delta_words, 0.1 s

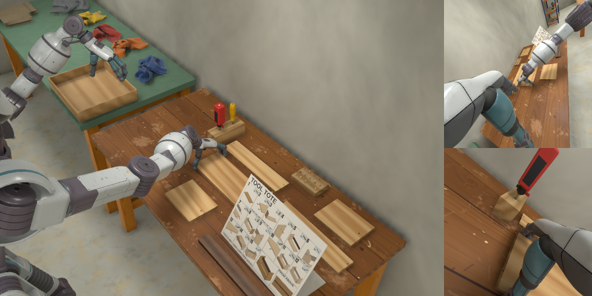R -85 1488 1604, 6 100 -5, 80 -2 60, 119, tips 21 -24 145, 30 142 146, 5 142 149. L -526 1059 1708, 0 100 0, -98 0 22, 119, tips 21 14 152, 30 -130 154, 6 -130 154. Base. Camera 1500, -1 66 75, 100 1 0

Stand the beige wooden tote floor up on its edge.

R up 3 near 2 tipleft 1t500514505i500491503m500489503 L right 0i500500500 B500500500
